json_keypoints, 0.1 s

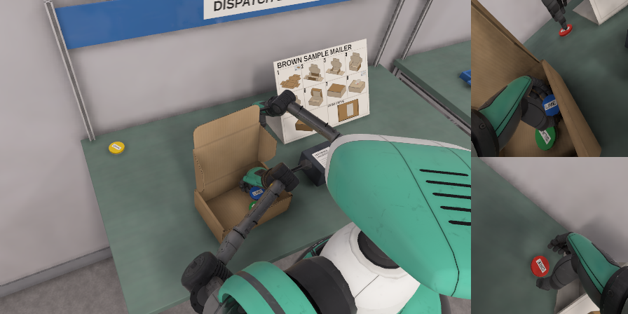R 666 -278 928, 2 0 -100, 99 -13 2, 73, tips 15 2 124, 21 91 126, 4 91 125, -13 91 122, -27 93 108. L 436 -126 898, -1 0 -100, -100 -1 1, 46, tips 15 -16 124, 21 -77 125, 4 -77 125, -13 -70 122, -28 -73 109. Base. Camera -67 371 1834, 53 -41 -74, -55 -83 7
{"right": {"points": [663.6, -278.2, 1048.0, 619.2, -271.5, 927.3, 711.9, -284.0, 928.8], "thumb": [15.0, 2.4, 124.3], "index": [21.5, 90.8, 125.8], "middle": [3.7, 91.1, 125.2], "ring": [-12.7, 91.3, 121.9], "little": [-27.5, 93.4, 107.7]}, "left": {"points": [437.2, -125.8, 1017.7, 403.3, -126.3, 898.0, 469.1, -125.8, 897.4], "thumb": [14.6, -16.4, 124.3], "index": [21.3, -76.9, 125.2], "middle": [3.8, -77.4, 125.1], "ring": [-12.7, -70.3, 121.7], "little": [-27.8, -73.3, 109.2]}, "base": [0.0, 0.0, 0.000]}

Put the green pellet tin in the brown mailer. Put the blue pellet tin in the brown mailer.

{"right": {"points": [662.7, -279.0, 1039.6, 618.3, -272.4, 918.9, 710.8, -284.8, 920.3], "thumb": [15.1, 2.7, 124.3], "index": [21.4, 90.6, 125.7], "middle": [3.7, 90.5, 125.2], "ring": [-12.7, 91.5, 121.9], "little": [-27.4, 93.5, 107.7]}, "left": {"points": [437.3, -126.3, 1016.2, 410.5, -126.6, 896.5, 461.3, -126.3, 895.9], "thumb": [15.6, -25.4, 123.3], "index": [20.3, -71.9, 124.2], "middle": [3.8, -74.4, 124.1], "little": [-27.7, -74.0, 109.2]}, "base": [-0.1, 0.0, 0.000]}
